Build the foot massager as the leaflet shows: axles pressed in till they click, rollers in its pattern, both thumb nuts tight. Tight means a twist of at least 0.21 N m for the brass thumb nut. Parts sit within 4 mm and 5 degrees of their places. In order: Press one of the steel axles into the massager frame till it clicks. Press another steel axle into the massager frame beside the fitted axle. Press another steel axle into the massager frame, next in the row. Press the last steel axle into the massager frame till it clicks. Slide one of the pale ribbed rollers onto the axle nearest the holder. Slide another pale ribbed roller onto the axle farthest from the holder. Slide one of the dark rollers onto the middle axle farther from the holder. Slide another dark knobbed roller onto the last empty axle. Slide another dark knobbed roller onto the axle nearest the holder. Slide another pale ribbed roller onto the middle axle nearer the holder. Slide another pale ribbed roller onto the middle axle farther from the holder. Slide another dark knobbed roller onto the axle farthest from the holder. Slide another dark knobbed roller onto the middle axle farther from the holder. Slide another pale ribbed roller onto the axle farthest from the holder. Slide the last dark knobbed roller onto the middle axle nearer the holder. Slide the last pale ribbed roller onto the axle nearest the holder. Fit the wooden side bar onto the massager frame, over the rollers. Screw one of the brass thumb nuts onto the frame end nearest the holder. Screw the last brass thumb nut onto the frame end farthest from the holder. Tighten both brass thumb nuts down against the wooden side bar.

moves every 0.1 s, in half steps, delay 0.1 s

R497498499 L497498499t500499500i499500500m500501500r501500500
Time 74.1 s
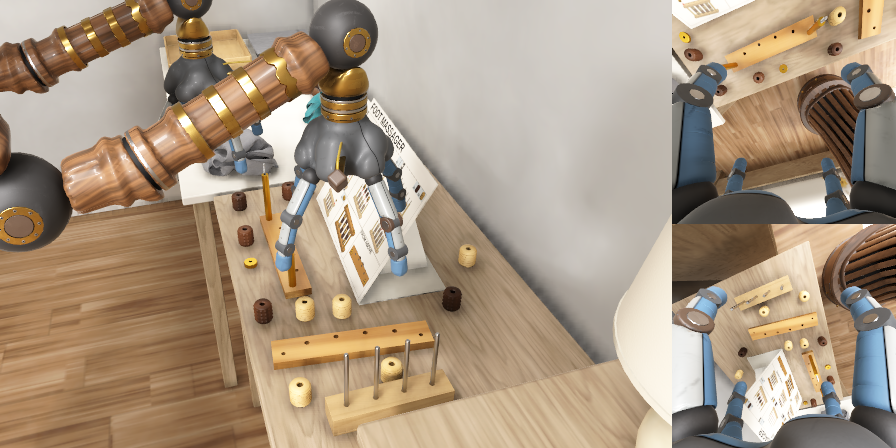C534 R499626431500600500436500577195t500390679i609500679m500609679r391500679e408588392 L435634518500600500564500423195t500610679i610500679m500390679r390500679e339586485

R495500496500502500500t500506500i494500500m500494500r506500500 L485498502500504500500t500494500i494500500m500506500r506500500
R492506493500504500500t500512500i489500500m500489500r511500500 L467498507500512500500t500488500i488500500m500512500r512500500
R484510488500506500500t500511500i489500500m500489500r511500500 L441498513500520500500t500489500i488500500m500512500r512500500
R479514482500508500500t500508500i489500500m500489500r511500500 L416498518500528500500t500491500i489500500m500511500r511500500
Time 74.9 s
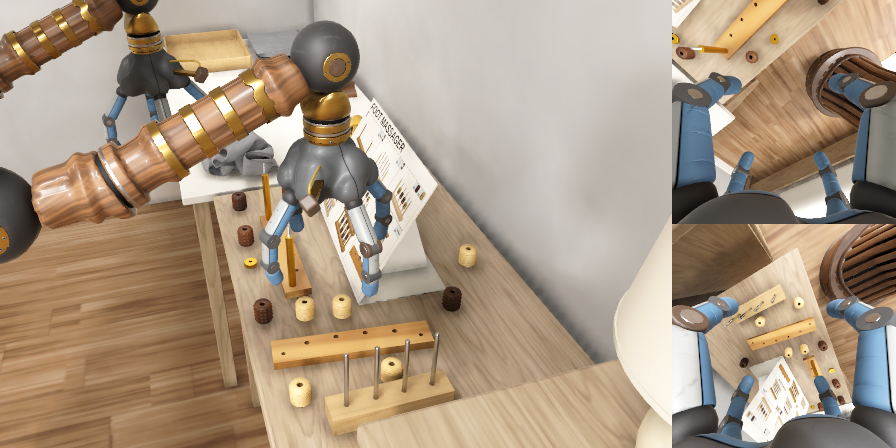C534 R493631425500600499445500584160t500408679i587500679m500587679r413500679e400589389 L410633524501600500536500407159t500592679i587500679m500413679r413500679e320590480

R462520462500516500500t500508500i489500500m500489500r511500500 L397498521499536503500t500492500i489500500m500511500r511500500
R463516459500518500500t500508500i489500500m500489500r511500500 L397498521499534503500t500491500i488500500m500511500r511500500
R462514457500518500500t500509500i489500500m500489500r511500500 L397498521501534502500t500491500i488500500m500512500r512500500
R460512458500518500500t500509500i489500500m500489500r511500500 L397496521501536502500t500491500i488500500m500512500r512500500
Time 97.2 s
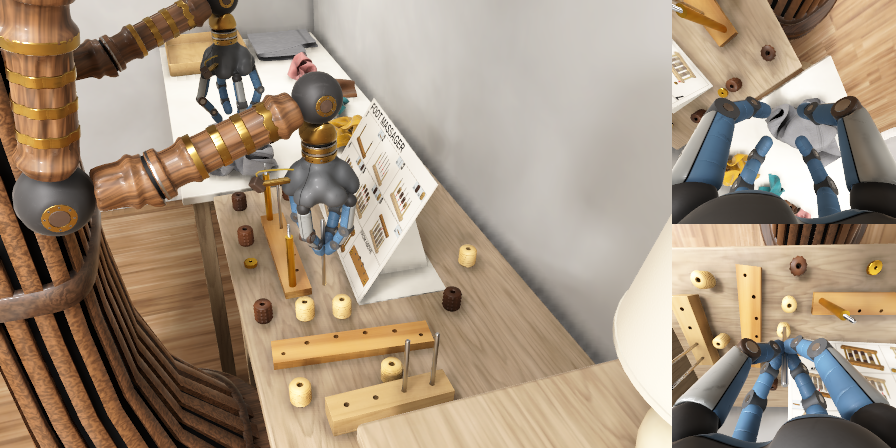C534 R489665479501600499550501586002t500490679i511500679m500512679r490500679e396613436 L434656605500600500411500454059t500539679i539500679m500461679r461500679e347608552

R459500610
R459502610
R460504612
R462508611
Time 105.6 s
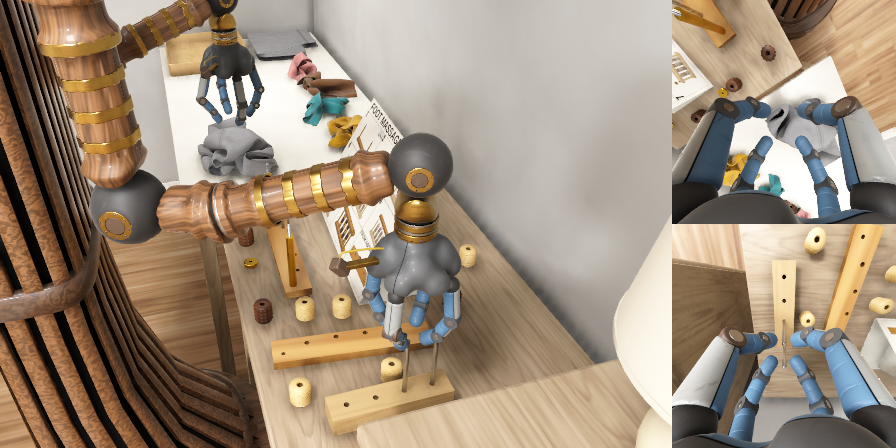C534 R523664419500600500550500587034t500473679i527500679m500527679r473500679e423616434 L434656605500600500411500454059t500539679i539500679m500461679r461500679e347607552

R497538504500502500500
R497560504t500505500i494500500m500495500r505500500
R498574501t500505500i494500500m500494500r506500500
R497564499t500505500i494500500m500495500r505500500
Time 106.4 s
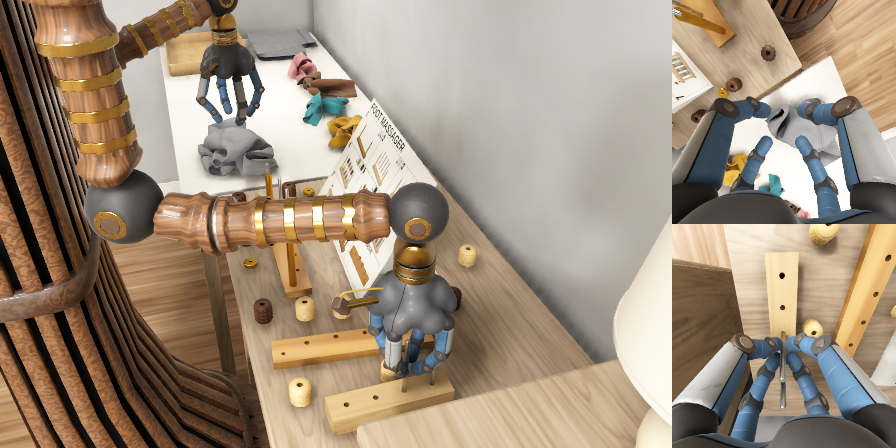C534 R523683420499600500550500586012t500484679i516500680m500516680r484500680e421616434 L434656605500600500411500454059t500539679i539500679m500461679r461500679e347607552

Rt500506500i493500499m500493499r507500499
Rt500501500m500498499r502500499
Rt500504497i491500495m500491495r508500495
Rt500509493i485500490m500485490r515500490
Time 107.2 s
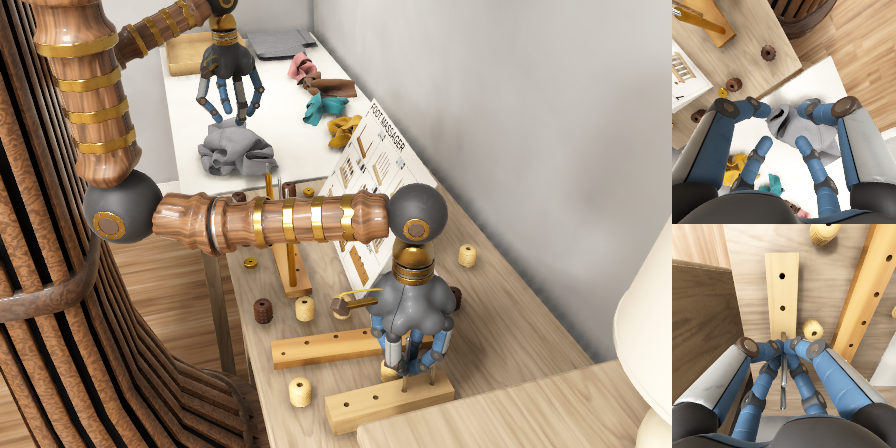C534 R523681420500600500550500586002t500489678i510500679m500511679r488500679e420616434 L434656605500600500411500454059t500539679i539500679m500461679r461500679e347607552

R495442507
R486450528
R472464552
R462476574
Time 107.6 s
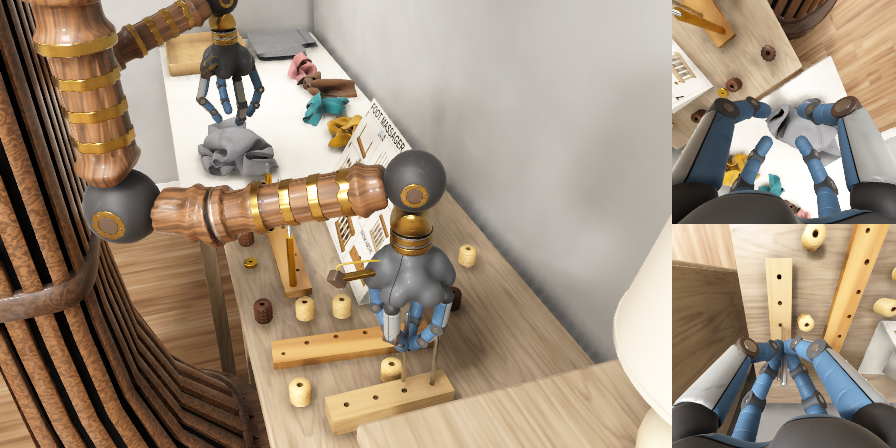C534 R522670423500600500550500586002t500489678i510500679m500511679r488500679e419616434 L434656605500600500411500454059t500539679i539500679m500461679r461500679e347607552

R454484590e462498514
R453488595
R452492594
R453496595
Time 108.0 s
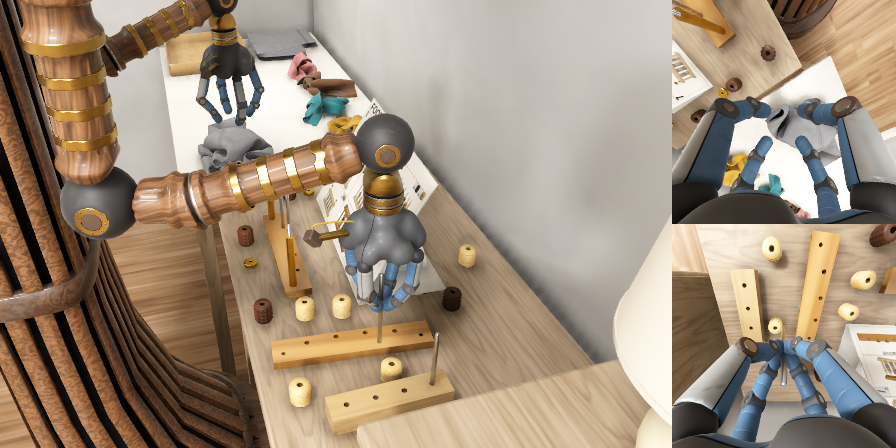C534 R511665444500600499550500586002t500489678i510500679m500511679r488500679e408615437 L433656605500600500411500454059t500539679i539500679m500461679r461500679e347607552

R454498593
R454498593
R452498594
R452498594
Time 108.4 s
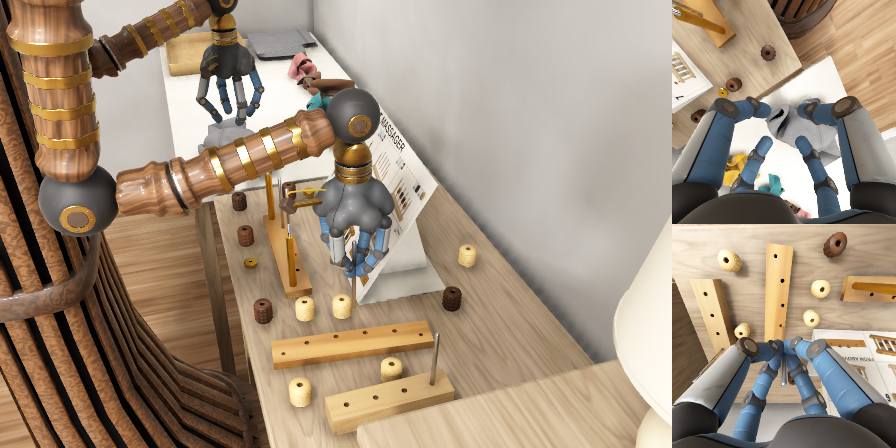C534 R501665466500600499550501586002t500489678i510500679m500511679r488500679e402614437 L434656605500600500411500454059t500539679i539500679m500461679r461500679e347607552

R452498594
R452498594e495498507
R452498594
R454500593
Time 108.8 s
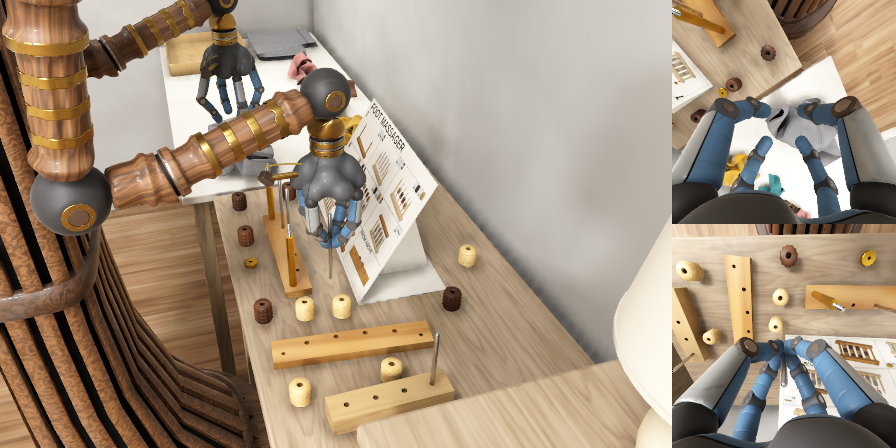C534 R492665484500600499550501586002t500489678i510500679m500511679r488500679e401614438 L434656605500600500411500454059t500539679i539500679m500461679r461500679e347607552

R454502593
R454506593
R454512590
R457520582
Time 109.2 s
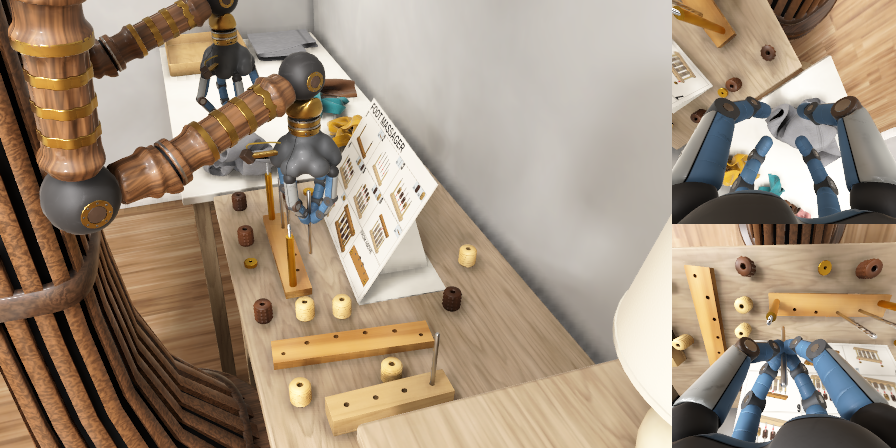C534 R482666506500600499551501586002t500489678i510500679m500511679r488500679e405614439 L434656605500600500411500454059t500539679i539500679m500461679r461500679e347607552

R465528568
R476534543
R488534520
R496524505
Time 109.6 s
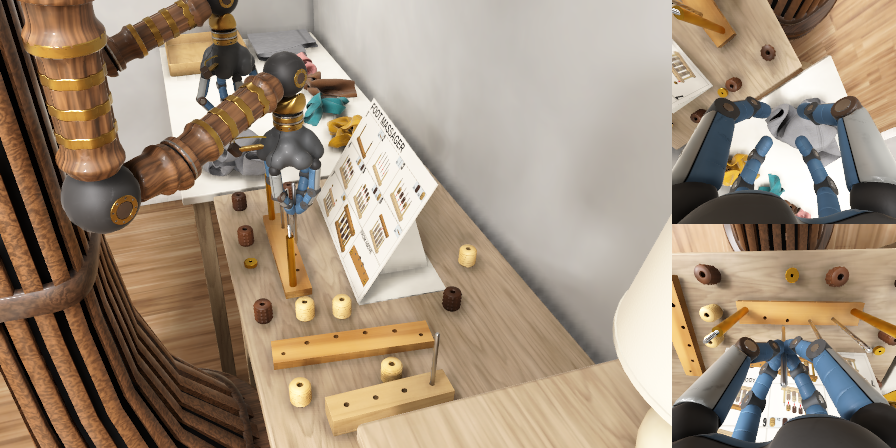C534 R474672521500600499550501586002t500489678i510500679m500511679r488500679e411615440 L434656605500600500411500454059t500539679i539500679m500461679r461500679e347607552

R499514498
R501508497
R499504498
hold
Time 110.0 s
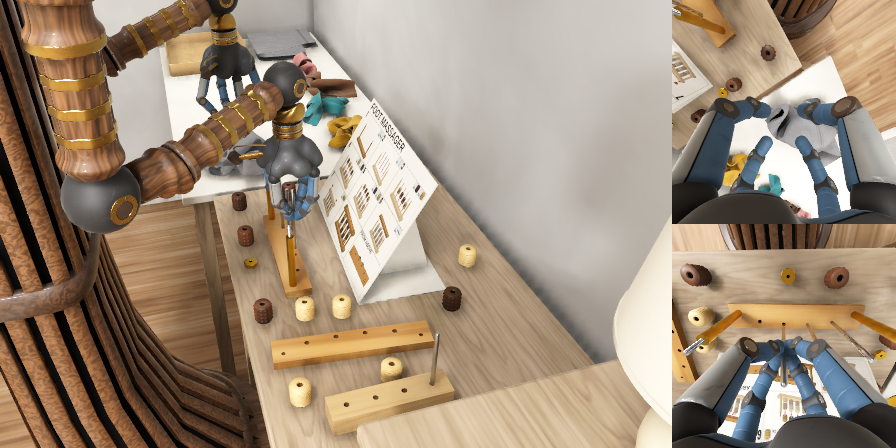C534 R473676522500600500550500586002t500489678i510500679m500511679r488500679e411615440 L434656605500600500411500454059t500539679i539500679m500461679r461500679e347607552

R499500498
hold
hold
hold
hold
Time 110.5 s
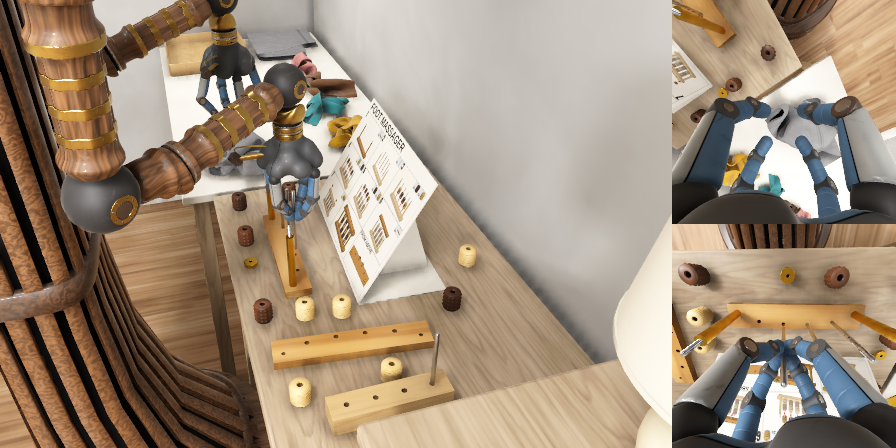C534 R473677522500600500550500586002t500489678i510500679m500511679r488500679e411615440 L434656605500600500411500454059t500539679i539500679m500461679r461500679e347607552

hold
R500500496
hold
R498498497
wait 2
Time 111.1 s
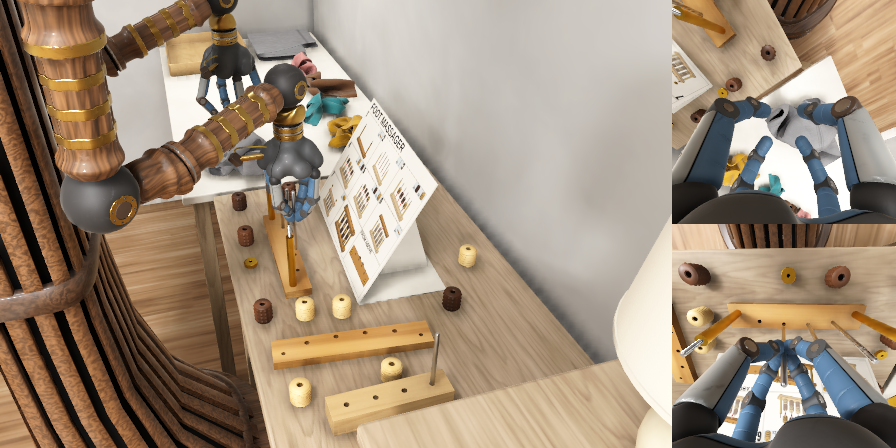C534 R474677522500600500550500586002t500489678i510500679m500511679r488500679e410615440 L434656605500600500411500454059t500539679i539500679m500461679r461500679e347607552

hold
R495510496502500499500
R494520497503500496500t499511493i483500489
R494518497
R496512497
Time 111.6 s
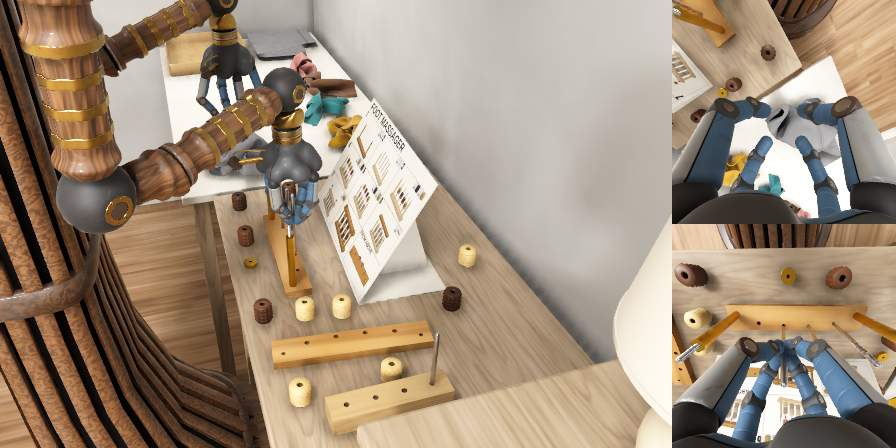C534 R473679522501600501550499586002t500489678i510499679m500511679r488500679e409615439 L434656605500600500411500454059t500539679i539500679m500461679r461500679e347607552

R499510498
R499512498
R499516498
R499518498
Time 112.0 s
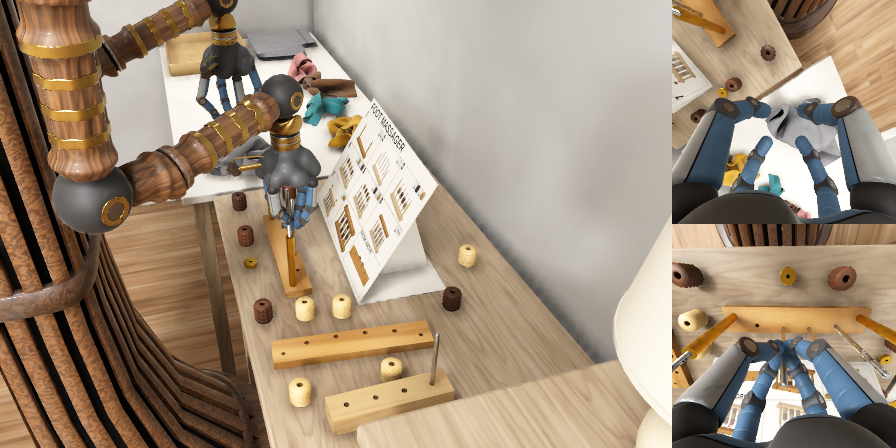C534 R473682522501600501550499586002t500489678i510499679m500511679r488500679e408615439 L434656605500600500411500454059t500539679i539500679m500461679r461500679e347607552

R499512498
hold
R498500497
R498490497
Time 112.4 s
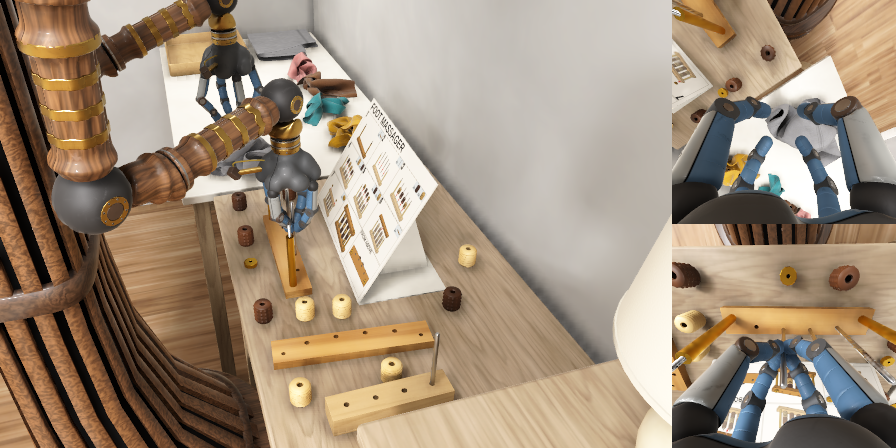C534 R473684522502600501550498586002t500489678i510499679m500511678r488499679e408615439 L433656605500600500411500454059t500539679i539500679m500461679r461500679e347607552

R499490498
hold
hold
hold
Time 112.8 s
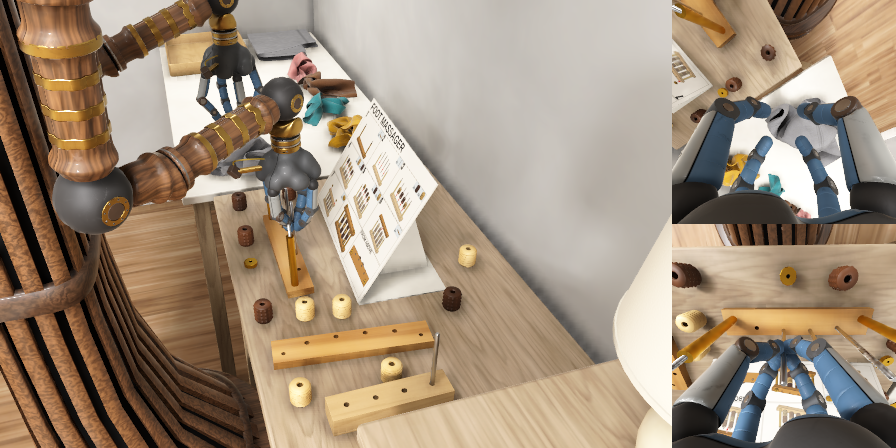C534 R473683522501600501550499586002t500489678i510499679m500511678r489500679e408615439 L434656605500600500411500454059t500539679i539500679m500461679r461500679e347607552

hold
hold
R499498498t499509495i487501493m499487493r514500492
Rt500503499i496500498m500496498r505500498
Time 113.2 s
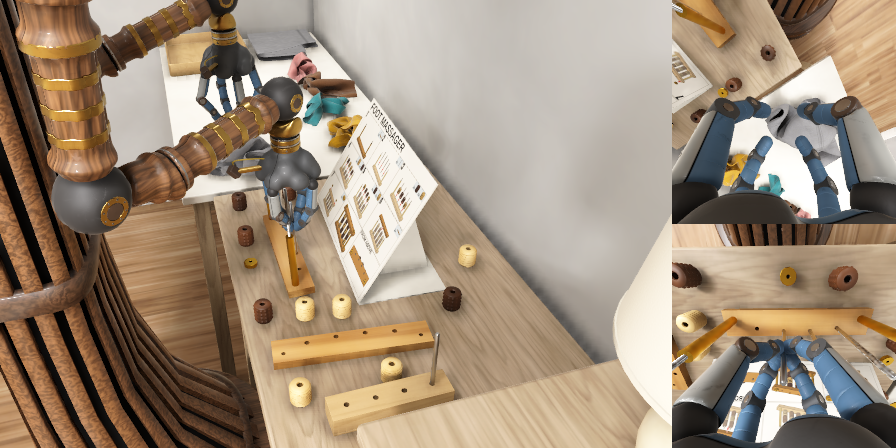C534 R473683522502600501550498586002t500489678i510499679m500511678r489500679e408615439 L434656605500600500411500454059t500539679i539500679m500461679r461500679e347607552

Rt500499500i501500500m500501500r499500500
Rt500499500
R498496497t500498499i502500499m500501499r499500499
R498490497t500498499i502500499m500501499r498500499
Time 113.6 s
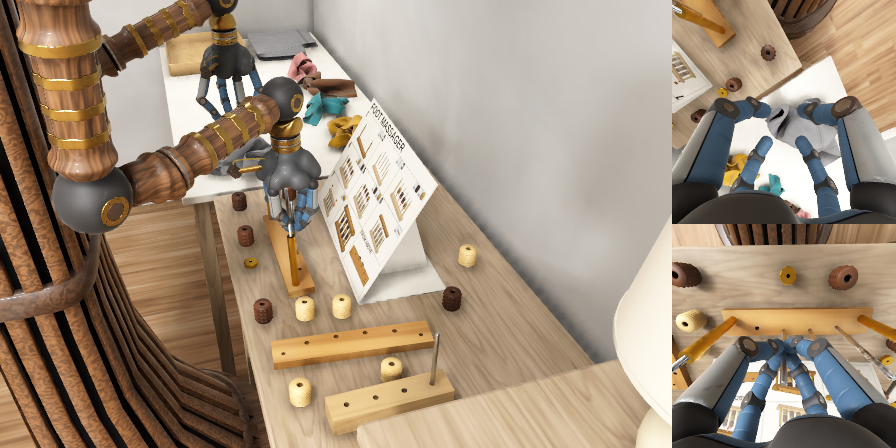C534 R473683522502600501550498586006t500487679i512499679m500513679r486500680e408615439 L434656605500600500411500454059t500539679i539500679m500461679r461500679e347607552

R498476497t500494500i507500500m500505499r495500499
R498458497t500489501i512500501m500511499r489500499
R502436495t500489501i513501501m500515499r488500500
R505422488m500510500r492500500
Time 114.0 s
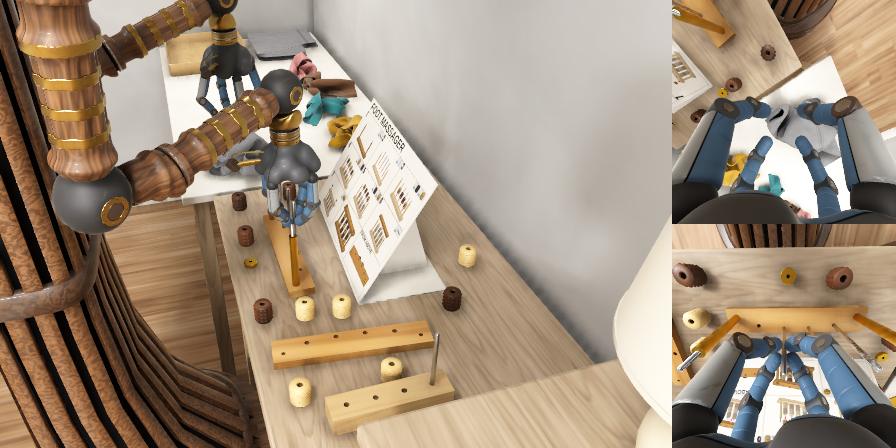C534 R473677522502600501550498586018t500481678i518499679m500518678r481500678e408615439 L434656605500600500411500454059t500539679i539500679m500461679r461500679e347607552

R514428476500502500500m500504501r496500501
R523444459501504502500m500499501e496500505
R536464438499506503500t500499500e489498504
R546480423498508501500m500499500
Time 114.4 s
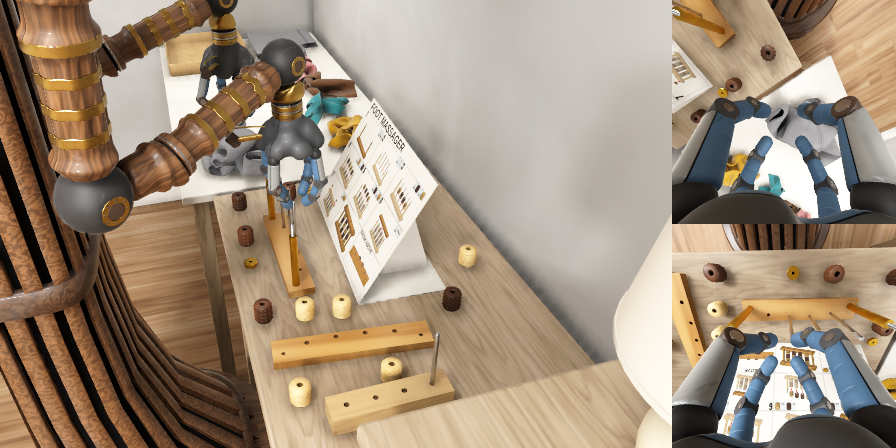C534 R476662517501600502552498586034t500474679i527500679m500528679r473500679e408615439 L434656605500600500411500454059t500539679i539500679m500461679r461500679e347607552

R552490413498510501500
R555492410498510501500r501500500
R555492410497510499500
R553494410497510499500
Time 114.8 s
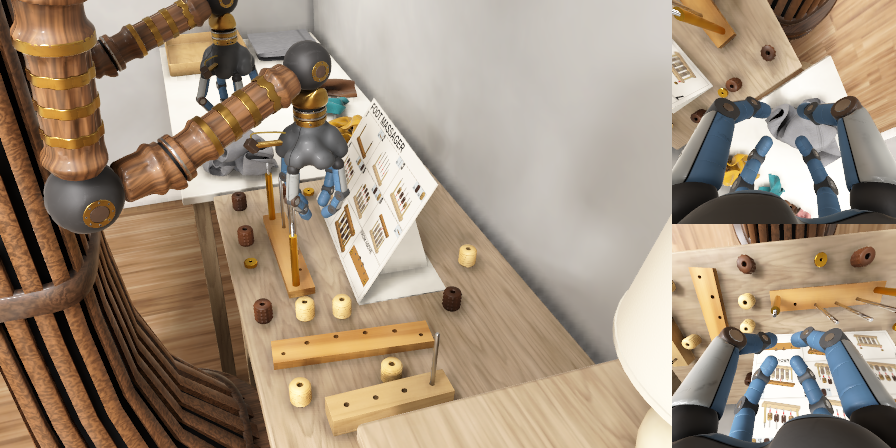C534 R487659499500600502557498582034t500473679i527500679m500527679r473500679e405614439 L434656605500600500411500454059t500539679i539500679m500461679r461500679e347607552

R554494408500510500500
R554494408500510500500
R553494410497510499500
R555494410497510499500
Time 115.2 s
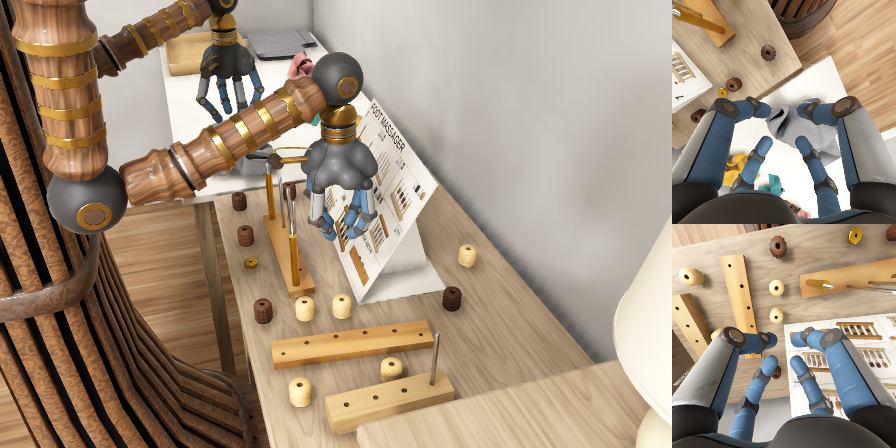C534 R501658477500600502564498577034t500473679i527500679m500527679r473500679e408615439 L434656605500600500411500454059t500539679i539500679m500461679r461500679e347607552

R555492410498508501500
R553492410498508501500
R554494412499510498500
R554494412499510498500
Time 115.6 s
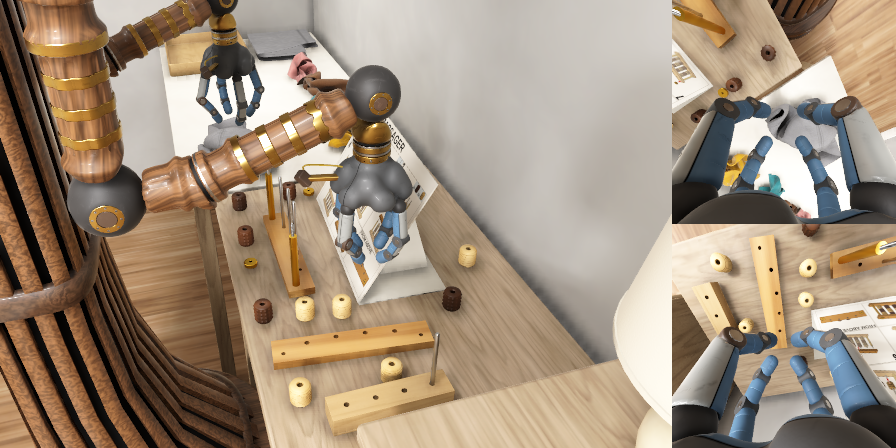C534 R512657460500600501568499573034t500473679i527500679m500527679r474500679e415615438 L434656605500600500411500454059t500539679i539500679m500461679r461500679e347607552

R553494410497510499500
R553498410498510501500
R553502410498510501500
R551506416499508498500
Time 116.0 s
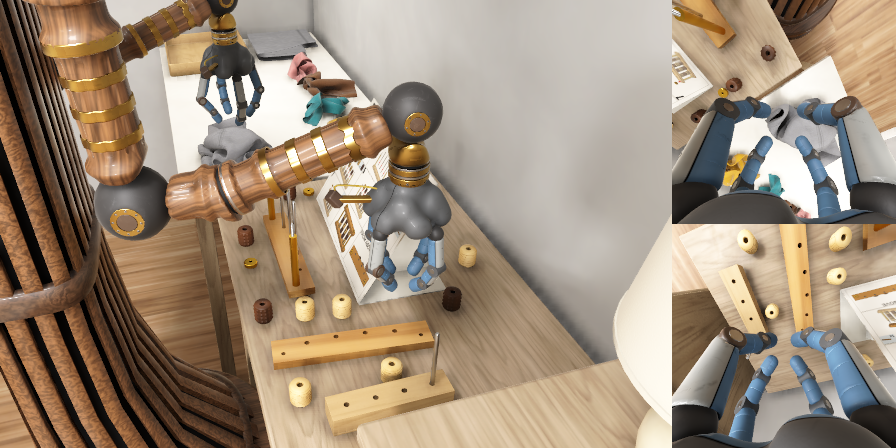C534 R524656440500600501573500568034t500473679i527500679m500527679r474500679e425616436 L434656605500600500411500454059t500539679i539500679m500461679r461500679e347607552

R541512431499506498500
R530518447499506498500
R517526470
R505530488
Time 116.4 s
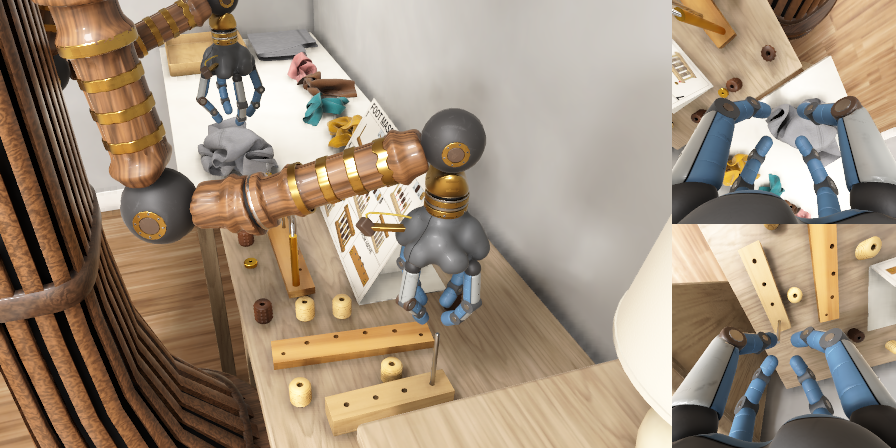C534 R534659424499600501577500564034t500473679i527500679m500527679r474500679e434615433 L434656605500600500411500454059t500539679i539500679m500461679r461500679e347607552

R499520498
R496508500
hold
hold
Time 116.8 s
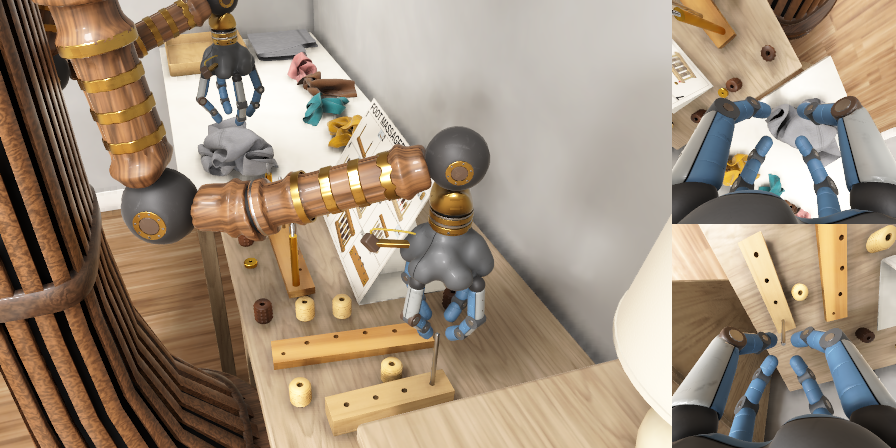C534 R535664423500600501577500563034t500473679i527500679m500527679r474500679e434615433 L434656605500600500411500454059t500539679i539500679m500461679r461500679e347607552

hold
hold
hold
R498498501
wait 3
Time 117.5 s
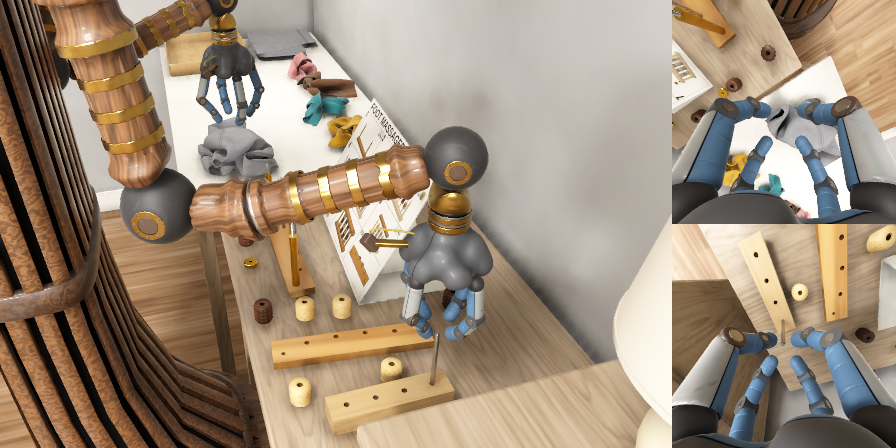C534 R535664423500600500577500563034t500473679i527500679m500527679r473500679e434615433 L434656605500600500411500454059t500539679i539500679m500461679r461500679e347607552

R500518500498502501500t500505500i494500500m500495500r505500500
R501538497
R501560497t500505500i494500500m500495500r506500500
R499576498t500505500i493500499m500494500r506500500
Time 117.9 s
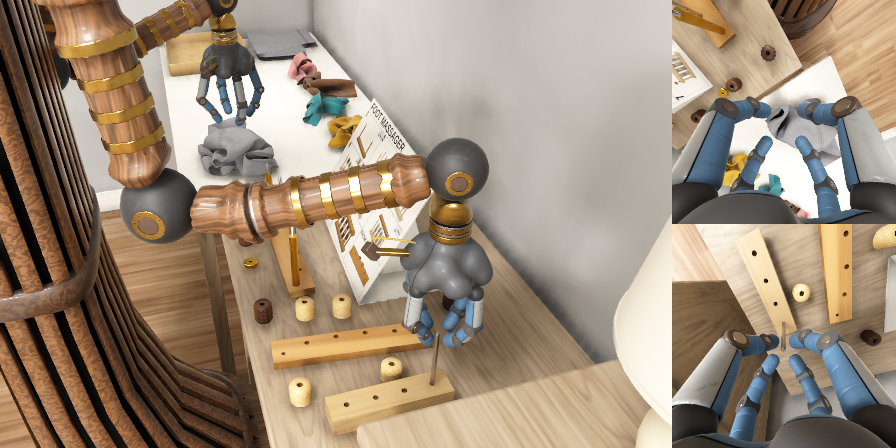C534 R535672423499600500578501563025t500478679i522500679m500523679r478500679e433615433 L434656605500600500411500454059t500539679i539500679m500461679r461500679e347607552

R497566499t500505500i494500500m500494500r506500500
R497544499t500505500i494500500m500494500r506500500
R498522501t500505500i494500500m500494500r506500500
R497508502t500505500i493500499m500494499r506500499
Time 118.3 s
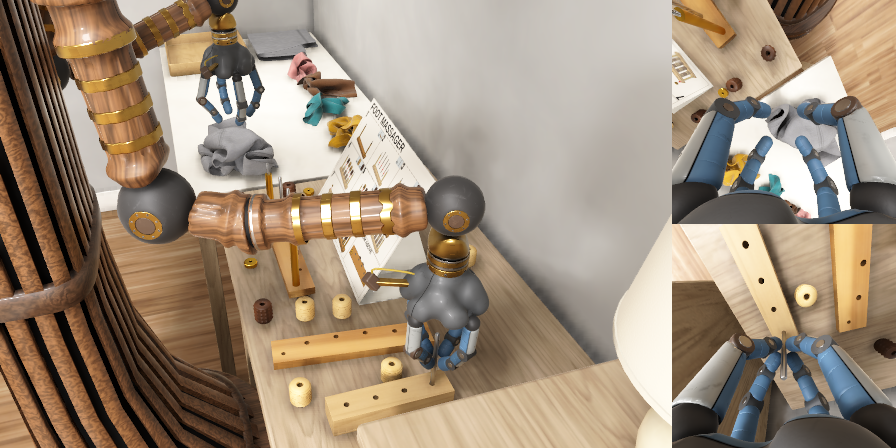C534 R535683423499600500578501563014t500483679i516500680m500517679r484500680e432615433 L434656605500600500411500454059t500539679i539500679m500461679r461500679e347607552

R497502499t500505500i493500499m500494499r507500499
R497502499t500505499i494500499m500494499r506500499
Rt500500499i499500499m500494499r501500499
Rt500503498i494500497m500495497r506500497
